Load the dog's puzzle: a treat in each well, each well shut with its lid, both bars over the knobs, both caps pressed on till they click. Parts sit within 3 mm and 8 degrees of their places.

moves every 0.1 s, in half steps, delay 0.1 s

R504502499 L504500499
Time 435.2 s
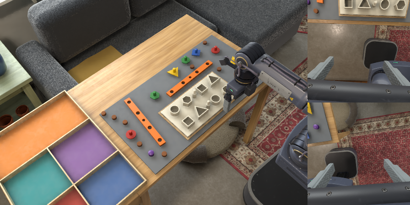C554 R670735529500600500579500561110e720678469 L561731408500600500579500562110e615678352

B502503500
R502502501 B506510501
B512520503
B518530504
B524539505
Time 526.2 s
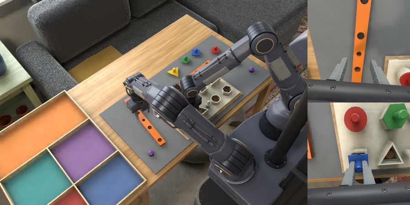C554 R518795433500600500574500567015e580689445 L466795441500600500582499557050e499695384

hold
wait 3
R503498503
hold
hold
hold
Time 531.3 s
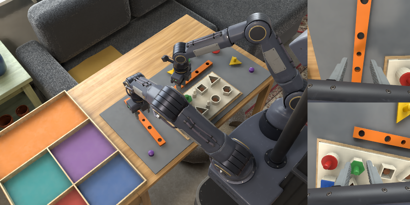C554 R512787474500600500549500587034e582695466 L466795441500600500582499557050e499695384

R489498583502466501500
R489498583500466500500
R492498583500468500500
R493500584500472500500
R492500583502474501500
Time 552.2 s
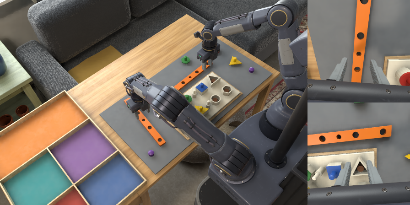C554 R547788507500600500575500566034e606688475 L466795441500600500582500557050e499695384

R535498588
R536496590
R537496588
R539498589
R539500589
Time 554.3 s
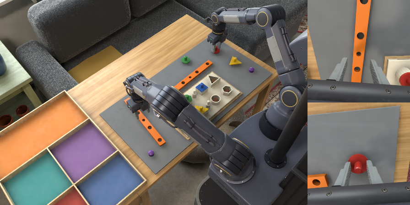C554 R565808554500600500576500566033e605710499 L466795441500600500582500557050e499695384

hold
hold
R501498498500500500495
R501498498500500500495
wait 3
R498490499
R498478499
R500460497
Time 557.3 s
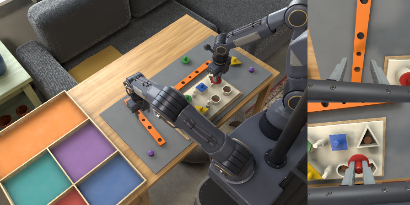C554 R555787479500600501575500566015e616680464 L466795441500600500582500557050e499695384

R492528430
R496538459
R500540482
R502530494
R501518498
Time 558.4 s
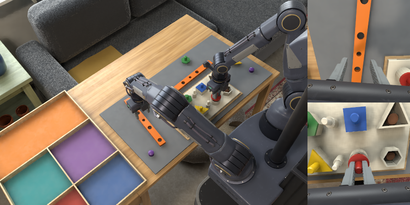C554 R554797464500600500575500566015e608681461 L466795441500600500582500557050e499695384

R500502500
R502504501
R503504500
R503504500
R503504500
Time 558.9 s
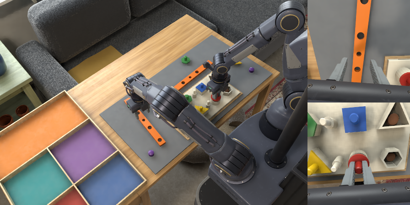C554 R554798465500600500575500566015e607681461 L466795441500600500582500557050e499695384

R502506501
R500506500
R501504498
R503504500
R503502500
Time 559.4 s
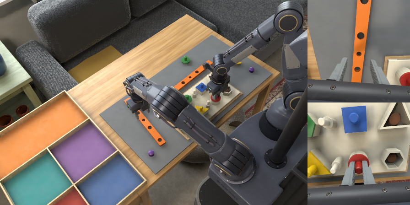C554 R554799465500600500575500566015e606681461 L466795441500600500582500557050e499695384

R501502498
hold
hold
hold
R503500500500500500515
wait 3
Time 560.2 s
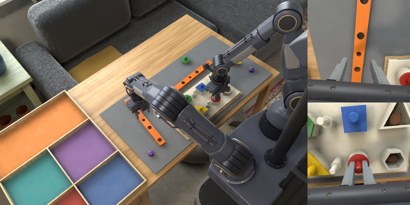C554 R554800465500600500575500566016e605682462 L466795441500600500582500557050e499695384

hold
hold
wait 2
R501490498500500500504
R501480498
R502466501
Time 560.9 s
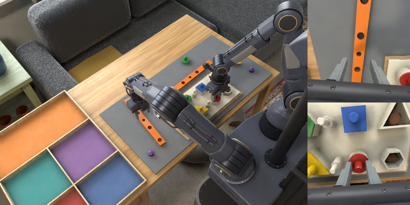C554 R554799465500600500575500566030e605681461 L466795441500600500582500557050e499695384

R503454505
R513450525
R525454548500502500500
R535472570500508500500
R540488582500514500500
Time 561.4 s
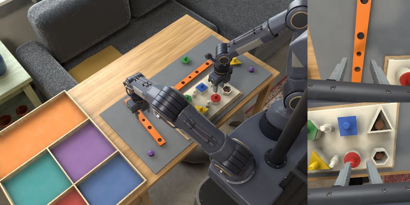C554 R557788471500600500576500565034e615679461 L466795441500600500582499557050e499695384

R546500587500518500500
R549502584500522500500
R549500584500528500500
R546498585500530500500
R546498582503532500500
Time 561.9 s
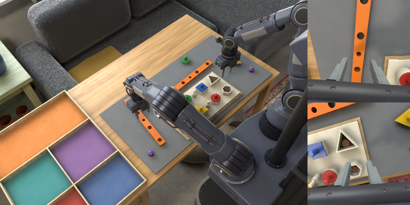C554 R568788493500600499587500549034e622680465 L466795441500600500582500557050e499695384

R549498584503532500500
R544498583500530500500
R544500586500530500500
R546500587500528500500
R549502584501524498500
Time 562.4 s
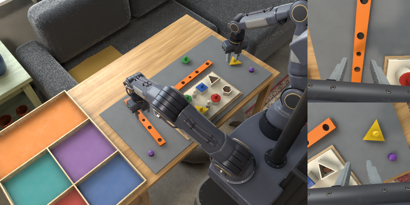C554 R579788516500600500597500524034e624682470 L466795441500600500582500557050e499695384

R543522572501518498500
R532544557502512501500
R519562533502506501500
R511568512
R501560498
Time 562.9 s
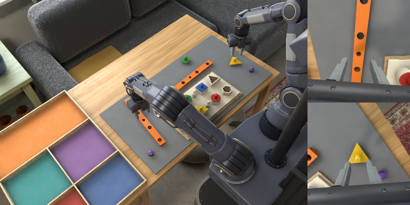C554 R588799531500600500599500512034e620689481 L466795442500600500582500557050e499695384

R500548497
R498530499
R498518499
hold
R500500500
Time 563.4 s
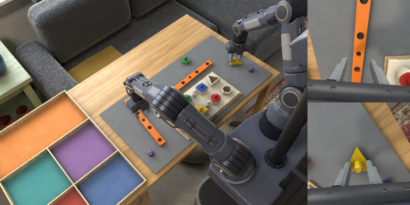C554 R587807530500600500599500512034e617692484 L466795441500600500582500557050e499695384

hold
hold
R501498498500500500478
hold
hold
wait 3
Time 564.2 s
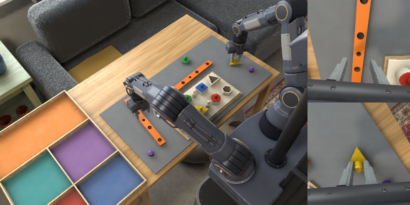C554 R587807531500600500599500512015e617692484 L466795441500600500582500557050e499695384

R501500498500500500495
R501500498500500500495
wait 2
R501490498
R501480498
R500464500
R500450497
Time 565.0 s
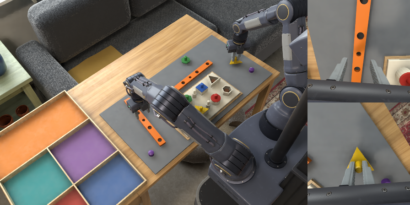C554 R587805530500600500599500512015e617691483 L466795442500600500582500557050e499695384

R495438493500496500500
R488436487500492500500
R475448473500484500500
R464464459500478500500
R455484448500472500500
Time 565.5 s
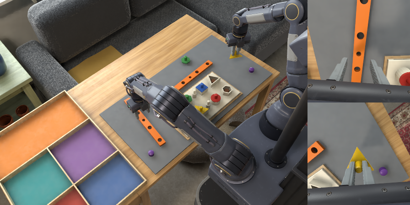C554 R584791527500600500598500520015e622686477 L466795441500600500582500557050e499695384

R451496444500468500500
R449498445500464500500
R449496445500464500500
R449496445499466502500
R451498444499468502500
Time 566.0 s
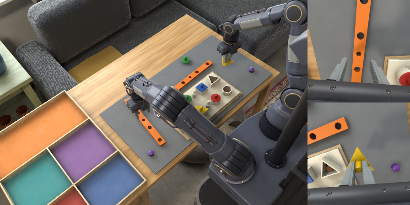C554 R571789513500600501588500548015e620684473 L466795441500600500582500557050e499695384

R452498445500472500500
R451500444500476500500
R452504445500484500500
R455512448500490500500
R466526463
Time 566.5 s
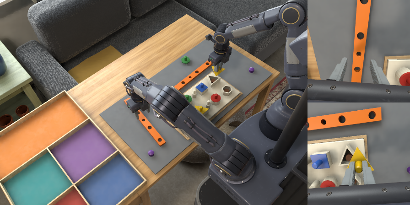C554 R558790499500600500576500565015e614683471 L466795441500600500582500557050e499695384

R483534480
R494528492
R500516497
R500506500
hold
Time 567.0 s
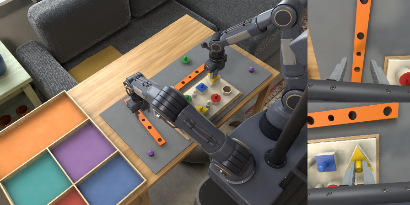C554 R554796495500600500575500566015e608685471 L466795441500600500582500557050e499695384

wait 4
R502500501
hold
R501502498
R501502498
R501504498
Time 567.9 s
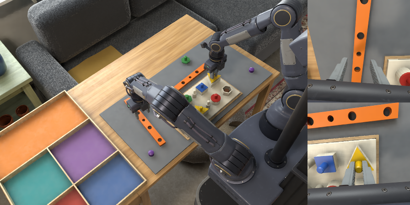C554 R554797496500600500575500566015e608686472 L466795441500600500582500557050e499695384

R501504498
R501504498
R501504498
R502504501
R502504501
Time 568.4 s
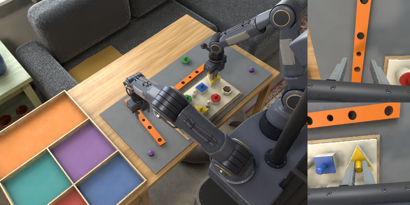C554 R554798495500600500575500566015e607686472 L466795441500600500582500557050e499695384

hold
R501502498
hold
hold
hold
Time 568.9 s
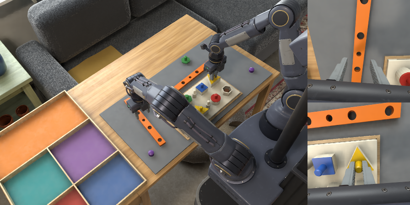C554 R554799496500600500575500566015e606686472 L466795441500600500582500557050e499695384

hold
R503500497
R503502497
hold
R503504500
hold
R501498498
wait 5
R503500500500500500515
hold
hold
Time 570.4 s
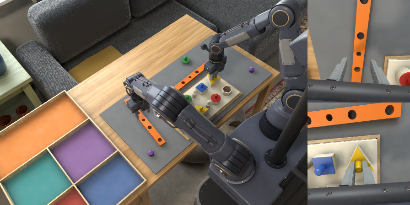C554 R554799495500600500575500566015e606686472 L466795441500600500582500557050e499695384

hold
hold
hold
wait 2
R501490498500500500504
R501480498
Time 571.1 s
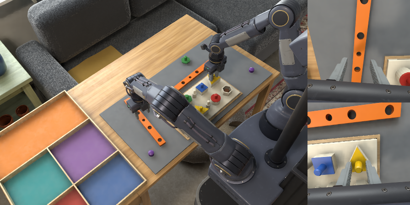C554 R554799495500600500575500566030e606686472 L466795441500600500582500557050e499695384

R499466502
R496456507
R482454524
R468458543500502500500
R455476561
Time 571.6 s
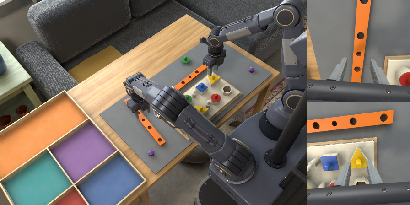C554 R550789500500600500576500565034e608685472 L466795441500600500582500557050e499695384

R447490570500502500500
R446498575500504500500
R446498572502504501500
R447500570502504501500
R444500571502504501500
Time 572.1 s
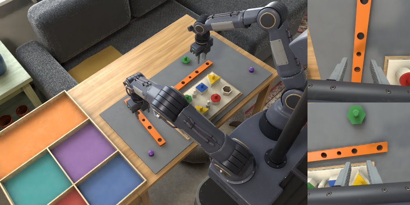C554 R536787519500600500577500563034e596695480 L466795441500600500582500557050e499695384

R443500575500506500500
R441504574
R449526565502504501500
R461550551
R479564530
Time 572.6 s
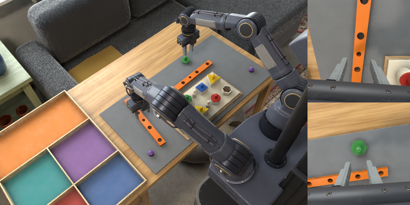C554 R523791535501600500580500560034e584711487 L466795441500600500582500557050e499695384

R492566512
R500558503
R504546498
R501528498
R503516497
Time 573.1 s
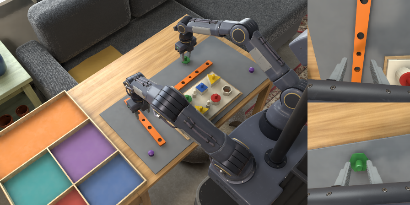C554 R521806537500600500580500560034e579721491 L466795441500600500582500557050e499695384

hold
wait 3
R503498500500500500478
hold
hold
hold
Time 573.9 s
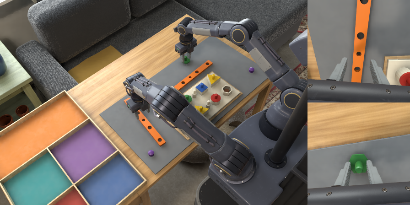C554 R522807537500600500580500560034e579722491 L466795441500600500582500557050e499695384

hold
hold
R501498498500500500494
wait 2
R501490498
R501478498
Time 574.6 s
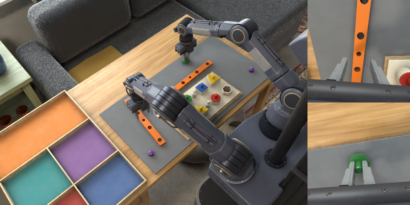C554 R522807537500600500580500560015e579722491 L466795441500600500582500557050e499695384

R502462501
R502450501
R503432497
R508424488
R525432468
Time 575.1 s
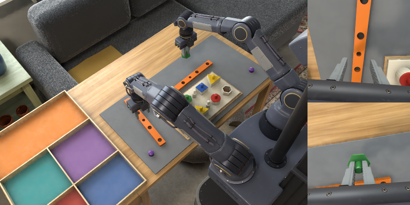C554 R522793537500600500580500560015e581715488 L466795441500600500582500557050e499695384

R543450450
R558472433500498500500
R561488426500496500500
R562496422
R560496422498496499500
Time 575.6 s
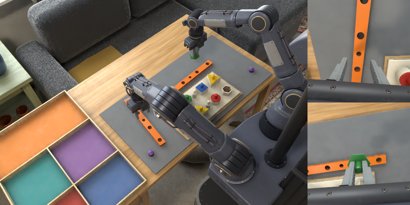C554 R533786523500600501579500562015e592699482 L466795441501600500582499557050e499695384

R562496422498496499500
R561498423498496499500
R564498423
R564496420500496500500
R564498423
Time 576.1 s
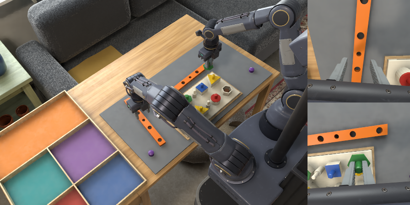C554 R549786503500600501577500564015e607686472 L466795441501600500582499557050e499695384

R564500420
R563502425498498499500
R561502426
R551514435
R542530446
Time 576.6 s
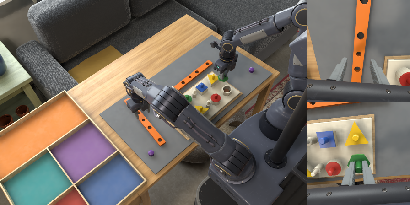C554 R565786484500600501576500565015e622679463 L466795441501600500582499557050e499695384

R525540468
R512540486
R504530495
R503516497
R501506498
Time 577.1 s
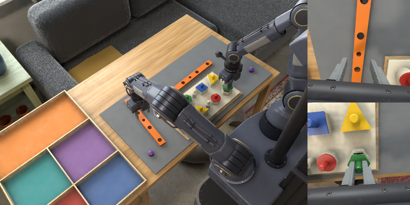C554 R569795478500600500576500566015e621679463 L466795441500600500582500557050e499695384

hold
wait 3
R502500501
R502502501
R502502501500498500500
R502502501
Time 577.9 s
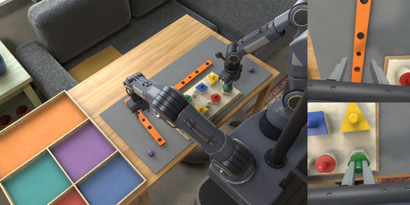C554 R569796478500600500576500566015e620679464 L466795441500600500582500557050e499695384

R502504501
R501506498
R501506498
R501506498
R503506500
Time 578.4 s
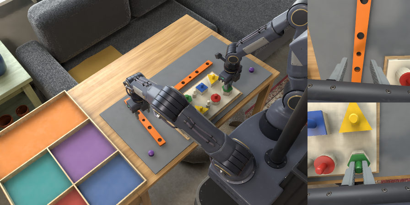C554 R569798478500600500575500566015e619680464 L466795441500600500582500557050e499695384

R503504500
R501504498
R501504498
hold
R503500500
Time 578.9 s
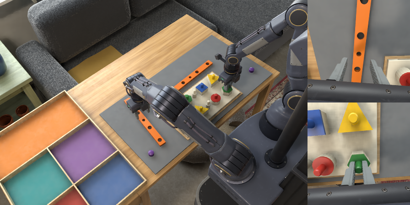C554 R569799478500600500575500566015e617680465 L466795441500600500582500557050e499695384

hold
hold
hold
R501500498500500500515
hold
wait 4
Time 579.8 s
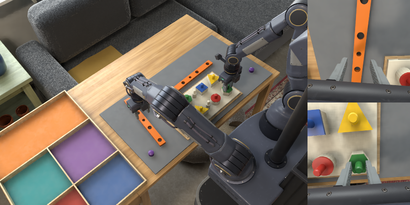C554 R569799478500600500575500566030e617680465 L466795441500600500582500557050e499695384

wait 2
R501490498500500500520
R500480500
R499468502
R499460502
R493458505
R485462508500498500500
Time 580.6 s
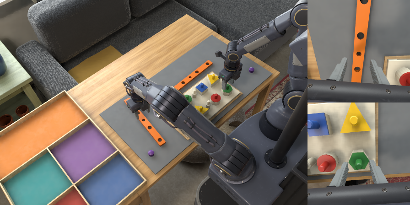C554 R569794479500600500575500566050e622679463 L466795441500600500582500557050e499695384

R477470514500492500500
R471480518500486500500
R468488522500476500500
R466496524500470500500
R465500522502464501500
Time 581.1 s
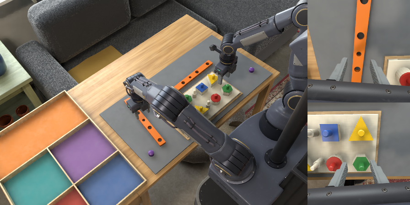C554 R563787483500600500568500573050e621679464 L466795441500600500582500557050e499695384

R465502522500462500500
R462500523500462500500
R463500524500462500500
R465500522502462501500
R465500522500462503500
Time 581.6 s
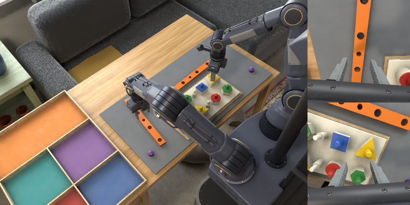C554 R553787489501600500540500592050e613683469 L466795441500600500582500557050e499695384

R463500521499462502500
R463500524500462500500
R463500524502462501500
R466500524502462501500
R466498521500462500500
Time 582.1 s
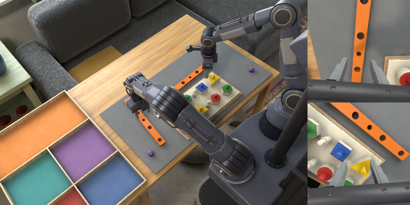C554 R543788495500600500507500600050e607687474 L466795441500600500582500557050e499695384

R466498521500462500500
R466498521502462501500
R465500522502462501500
R465502522500462500500
R468508522500462500500
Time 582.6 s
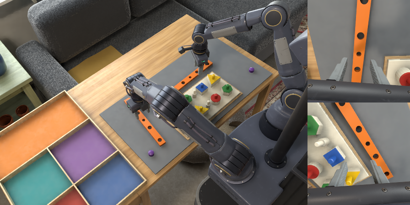C554 R534787501500600500473500596050e601693479 L466795441500600500582500557050e499695384

R472516520500460500500
R477524517502462501500
R483530514502466501500
R489536509502470501500
R495540503499476502500
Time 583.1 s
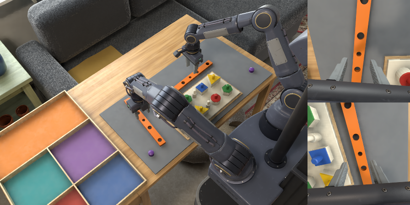C554 R526792506500600500443500582050e595700485 L466795441500600500582500557050e499695384

R498540499500486500500
R501542498500494500500
R503542497
R504542498
R501538498
